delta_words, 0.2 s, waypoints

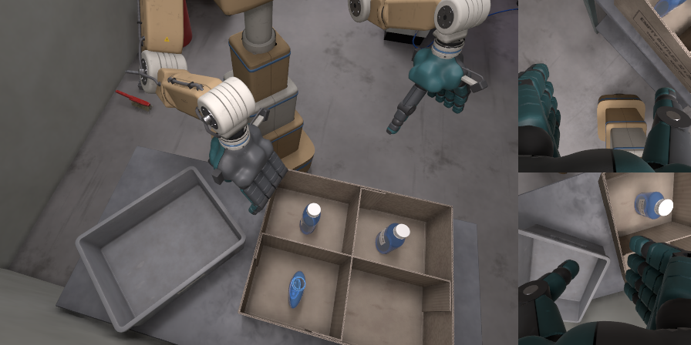R -46 659 287, 6 99 -10, 85 -10 -52, 76, tips 0 -55 181, 43 47 184, 14 47 184, -14 47 184, -43 47 184. L 428 675 507, 10 98 -19, -87 -1 -50, 156, tips 0 97 180, 43 -93 183, 14 -93 183, -14 -93 183, -43 -93 183. Camera 953, -2 90 43, 100 2 0

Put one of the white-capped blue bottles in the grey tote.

R right 40 down 10 cw 17 tipright 3 close 11t500504500i500498500m500498500r500498500l500498500 L right 35 away 25 tipnear 1 tipright 1
